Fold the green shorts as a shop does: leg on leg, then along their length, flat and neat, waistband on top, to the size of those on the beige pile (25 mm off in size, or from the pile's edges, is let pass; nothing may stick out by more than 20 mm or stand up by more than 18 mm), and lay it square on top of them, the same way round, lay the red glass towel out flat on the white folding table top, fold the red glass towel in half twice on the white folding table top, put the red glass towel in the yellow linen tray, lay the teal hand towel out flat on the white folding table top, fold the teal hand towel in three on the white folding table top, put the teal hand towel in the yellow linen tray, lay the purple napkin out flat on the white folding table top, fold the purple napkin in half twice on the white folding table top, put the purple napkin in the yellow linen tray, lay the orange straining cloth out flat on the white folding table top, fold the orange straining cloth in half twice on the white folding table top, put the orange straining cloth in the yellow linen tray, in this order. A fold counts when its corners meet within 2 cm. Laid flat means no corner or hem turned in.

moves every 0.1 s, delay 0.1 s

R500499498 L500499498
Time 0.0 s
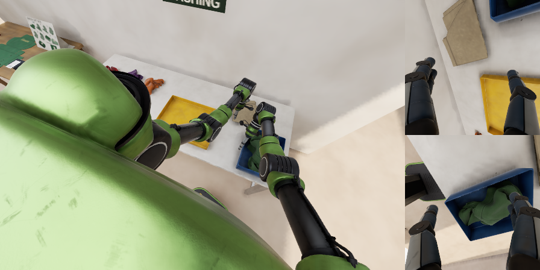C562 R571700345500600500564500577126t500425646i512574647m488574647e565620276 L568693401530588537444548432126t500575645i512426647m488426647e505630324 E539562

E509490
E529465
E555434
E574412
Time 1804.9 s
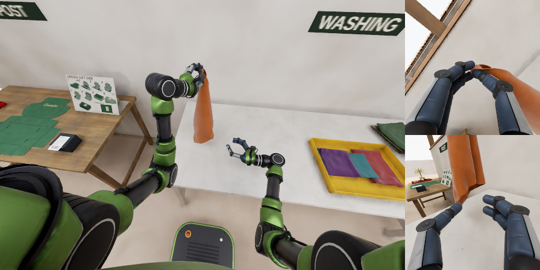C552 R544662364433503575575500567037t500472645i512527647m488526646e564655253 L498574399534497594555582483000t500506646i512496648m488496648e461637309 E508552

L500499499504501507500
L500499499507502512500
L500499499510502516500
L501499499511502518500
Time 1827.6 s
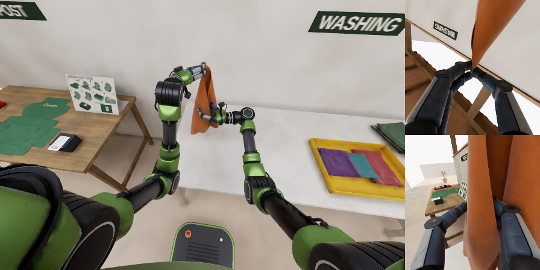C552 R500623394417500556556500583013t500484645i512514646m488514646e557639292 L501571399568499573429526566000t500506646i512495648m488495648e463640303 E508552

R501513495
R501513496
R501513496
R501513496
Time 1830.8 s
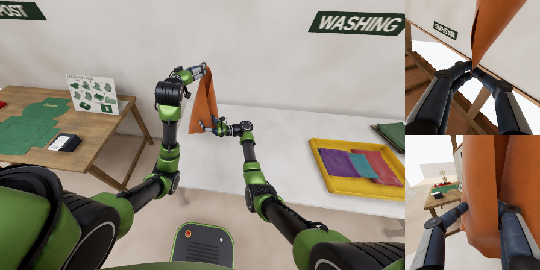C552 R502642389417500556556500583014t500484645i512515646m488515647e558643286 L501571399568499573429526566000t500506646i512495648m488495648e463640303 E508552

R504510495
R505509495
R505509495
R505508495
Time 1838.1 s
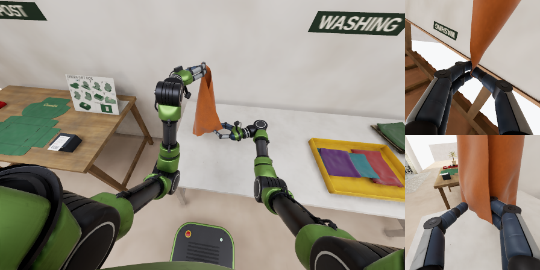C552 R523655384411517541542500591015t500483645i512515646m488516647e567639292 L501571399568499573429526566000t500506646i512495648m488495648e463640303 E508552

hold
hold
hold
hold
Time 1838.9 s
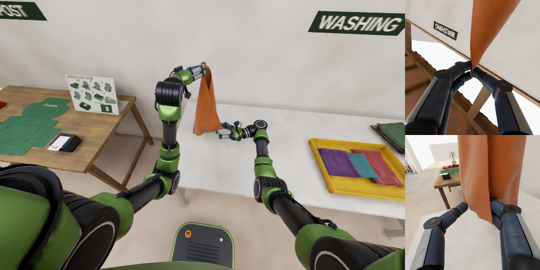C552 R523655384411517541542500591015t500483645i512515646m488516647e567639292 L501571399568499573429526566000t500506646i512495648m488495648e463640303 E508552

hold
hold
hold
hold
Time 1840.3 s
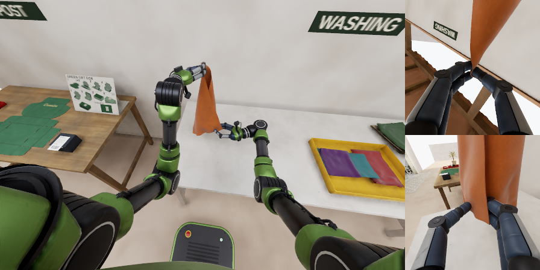C552 R523655384411517541542500591002t500490645i512510646m488509647e567639292 L501571399568499573429526566000t500506646i512495648m488495648e463640303 E508552

Rt500505500i500496500m500495500
Rt500505500i500495500m500494500
Rt500506499i500495500m500493499
Rt500502499i500494500
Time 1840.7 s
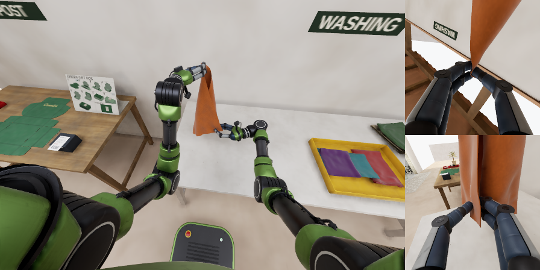C552 R523655384411517541542500591000t500493647i512507647m488507648e567639292 L501571399568499573429526566000t500506646i512495648m488495648e463640303 E508552

Rt500505498i500497499m500495498
Rt500510496i500494497m500491496
Rt500516493i500491495m500487494
Rt500518491i500488494m500485493
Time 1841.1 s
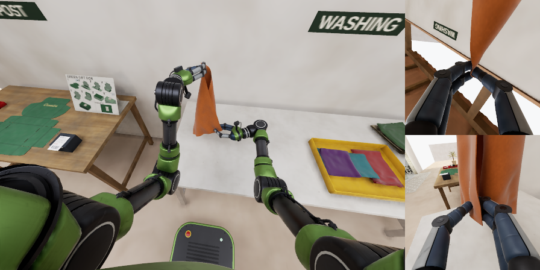C552 R523655384411517541542500591000t500493647i512506648m488506649e567639292 L501571399568499573429526566000t500506646i512495648m488495648e463640303 E508552

hold
hold
hold
hold
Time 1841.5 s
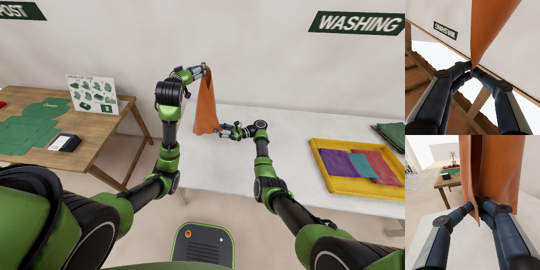C552 R523655384411517541542500591000t500494647i512505647m488505648e567639292 L501571399568499573429526566000t500506646i512495648m488495648e463640303 E508552

hold
hold
hold
hold
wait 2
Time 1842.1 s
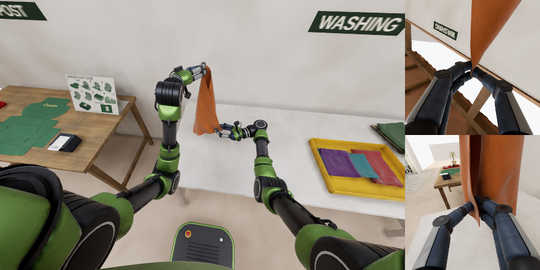C552 R523655384411517541542500591000t500494647i512505647m488505648e567639292 L501571399568499573429526566000t500506646i512495648m488495648e463640303 E508552

hold
hold
hold
hold
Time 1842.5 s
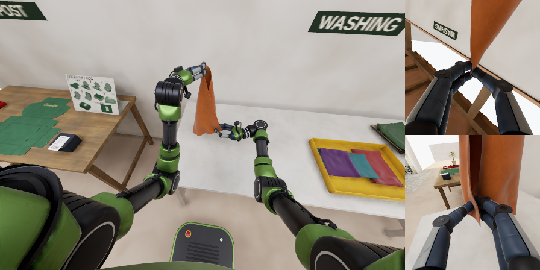C552 R523655384411517541542500591000t500494647i512505647m488505648e567639292 L501571399568499573429526566000t500506646i512495648m488495648e463640303 E508552

hold
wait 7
R503497499501501499500 L498500500499499499500
R507495499502502498500 L497502501498498497500
R511492500505505497500 L495503502496497495500
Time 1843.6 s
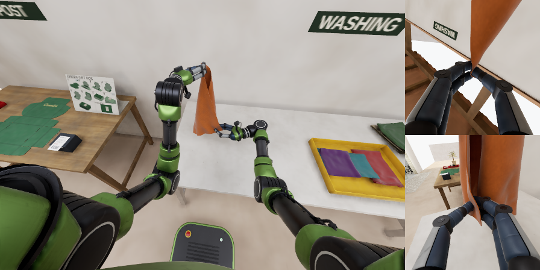C552 R523655384411518541542500591000t500494646i512505647m488505648e567639292 L501571399568500573429526566000t500506646i512495648m488495648e463640303 E508552

R513490501506507497500 L494504503495497493500
R514489502508508497500 L492504504494496492500
R514489502508509497500 L492505505494496492500
R514489502508509497500 L492505505494496492500
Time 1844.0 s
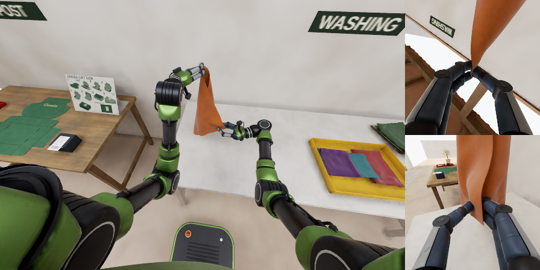C552 R528652385415518549548492587000t500494646i512505647m488505648e567641288 L499573401565499576429535561000t500506646i512495648m488495648e463640304 E508552

R514489502508509497500 L493505505494496492500
R514489502508509497500 L493505505493496492500
R514489502508509496500 L494505505493496492500
R514489502507510496500 L494505504494496492500
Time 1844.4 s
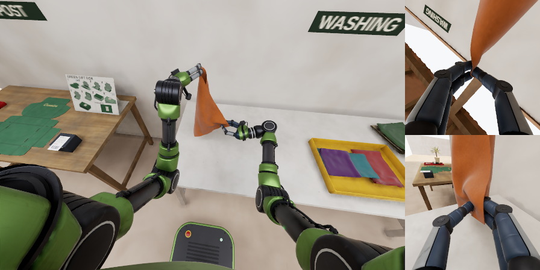C552 R533649387421516559557482580000t500494646i512505647m488505648e568644283 L497575403561499579430546555000t500506646i512495648m488495648e462640304 E508552

R513489503507510497500 L494505504494496492500
R513490503508509497500 L494506504494496492500
R512489503508509497500 L494506504494496492500
R512490503508509495500 L495506504494496493500
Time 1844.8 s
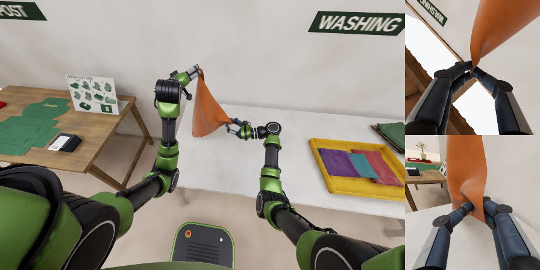C552 R538645388429513569565473571000t500494646i512505647m488505648e568646279 L494577405557499582433557547000t500506646i512495648m488495648e462640305 E508552

R512489504507509494500 L495506504494496493500
R512489504506508493500 L495506504495496493500
R512489504505507492500 L495506504495496492500
R512489504505507492500 L495506504496496493500
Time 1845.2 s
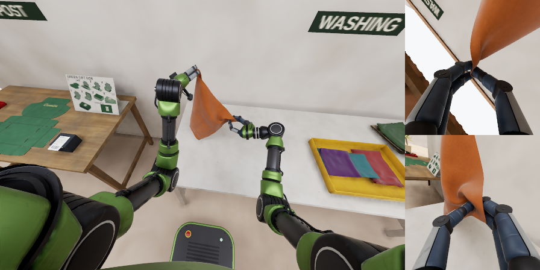C552 R543641390438512577569462561000t500494646i512505647m488505648e568648276 L493579407553500585436566540000t500506646i512495648m488495648e462639306 E508552

R512489504505507491500 L496506504496496493500
R512489504506507491500 L496506503496496493500
R512488504506507491500 L496506503496496493500
R512488504505507492500 L496506503496496493500
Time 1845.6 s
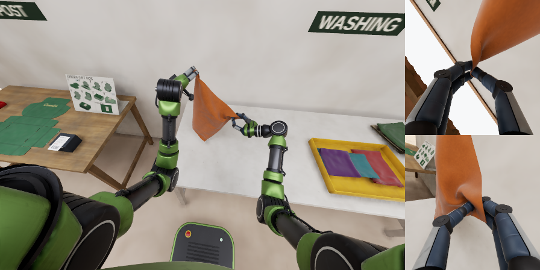C552 R547638392446513583570452553000t500494646i512505646m488505648e568648275 L491582409549500587441573533000t500506646i512495648m488495648e462639306 E508552

R511488504505508492500 L496506503496496493500
R511489505505508491500 L496507503496496492500
R510489505505507491500 L496507503496496492500
R510489505505507491500 L497507504496497493500
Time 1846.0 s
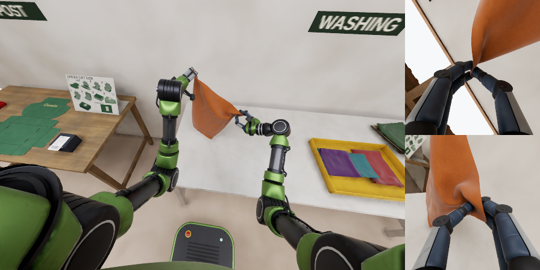C552 R552634394455513588568442544000t500494646i512504646m488505648e568648274 L490584411544500590446580527000t500505646i512495648m488495648e462639306 E508552

R510489505505507491500 L497506504496497493500
R509489505506508491500 L497506504495496493500
R509489506506508491500 L497506503495496493500
R508489506505507491500 L498507503496496493500
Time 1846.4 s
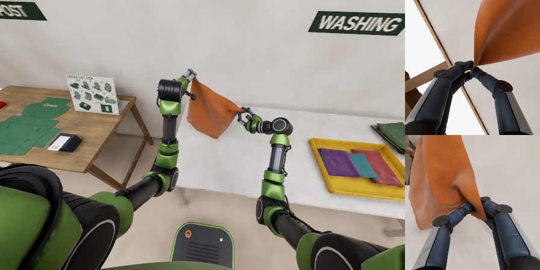C552 R555631396464512592565432534000t500494646i512504646m488505648e567649274 L489587413541501591452586520000t500505646i512495648m488496648e461639306 E508552

R508489506505507491500 L498507503496496493500
R507488505505507491500 L498507503496496493500
R507488506505507491500 L498506503496496493500
R506488506504507491500 L498506503496496493500
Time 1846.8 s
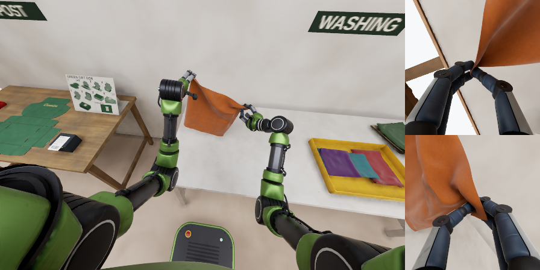C552 R559627399473509596559423524000t500494646i512504646m488505648e567648275 L488590414536503593459590513000t500505646i512495648m488496648e462639306 E508552

R506488506503507490500 L498506504497497493500
R506488507502506490500 L498507504497497493500
R505488507501506489500 L498507504498497493500
R505488507500506489500 L498507504498497494500
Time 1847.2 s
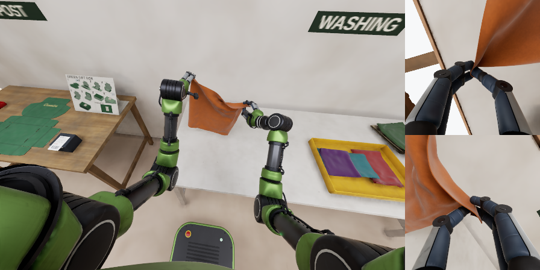C552 R561623402482508598551416516000t500494646i512504646m488505648e566648276 L487592416532504595467594508000t500505646i512495648m488496648e461639306 E508552

R505487507500506489500 L499507505498497494500
R505487507500506489500 L499506505498496494500
R505487507500506489500 L499506505498496494500
R505487507500506489500 L499506504498497494500
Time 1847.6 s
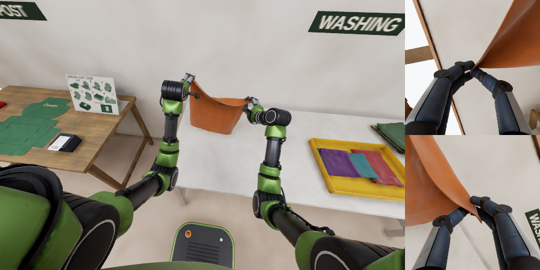C552 R563619405490510599541410513000t500494646i512504646m488505648e565646280 L487595418529504596474596504000t500505646i512495648m488496648e461639306 E508552

R505487507501506489500 L499506505498497493500
R504487507501506489500 L499506505498497493500
R504487507501506489500 L499506505497496493500
R504487507500506489500 L499506505497497494500
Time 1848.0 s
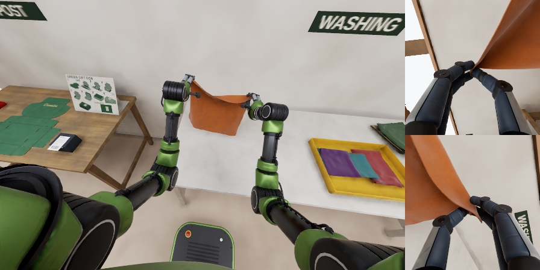C552 R565615407498510599529405510000t500494646i512504646m488505648e563644284 L486597420525504597481598501000t500505646i512495648m488496648e461639306 E508552

R503487507500506489500 L500506505497497494500
R503487508500506489500 L500506505498497494500
R502487508500506489500 L500506505498496494500
R503487508501506489500 L500506505498497494500
